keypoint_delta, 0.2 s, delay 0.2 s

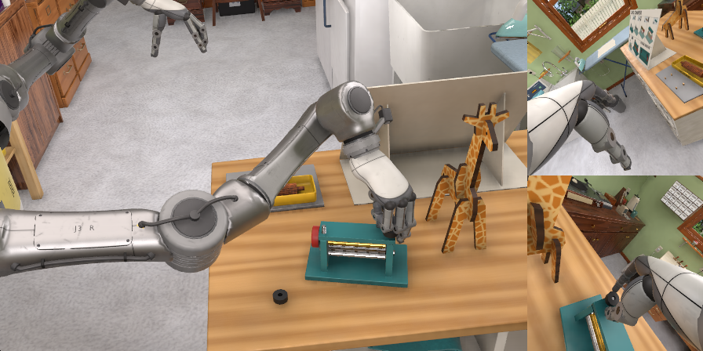R 174 646 777, 0 100 0, 50 0 -86, 19, tips 15 26 134, 17 76 136, 7 47 79, -11 43 71. L -256 492 1343, 0 100 0, -98 0 -17, 104, tips 9 10 133, 25 -112 135, 6 -113 135, -11 -113 131. Camera 758, -5 55 83, 100 8 0

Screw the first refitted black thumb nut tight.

R500501499490499493509499508t499500500i500499500m500500501r500500501 L500500500500500500500500500
